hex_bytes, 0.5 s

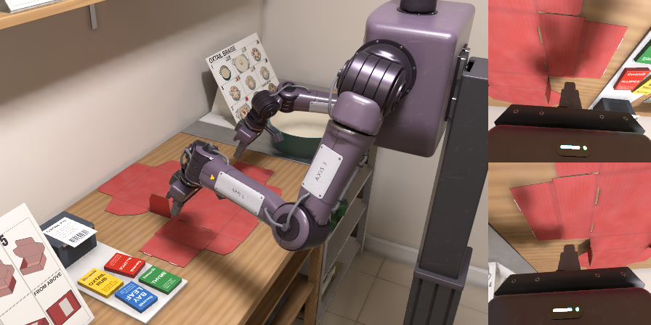R -7 792 1471, -38 91 19, -46 0 -89, 0. L -169 794 1153, -38 90 20, -46 0 -89, 0. Base. Camera 885, 1 49 87, 100 -2 0

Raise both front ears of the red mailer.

D466B677B800800800FF6D3C947787800800800FF6800800800
